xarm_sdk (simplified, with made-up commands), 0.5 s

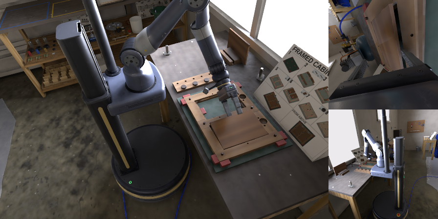R 401 -338 91, -1 -82 -57, 1 57 -82, 100. Base. Camera -22 -867 846, 14 66 -74, 94 -31 -10
arm.set_servo_cartesian([401.4, -338.2, 90.7, -124.8, 0.2, 179.5])
arm.set_gripper_position(774)
base.move(0.0, 0.0, 0.0)

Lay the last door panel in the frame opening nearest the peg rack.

arm.set_servo_cartesian([401.7, -329.4, 90.7, -124.8, 0.2, 179.5])
base.move(0.0, 0.3, 0.0)
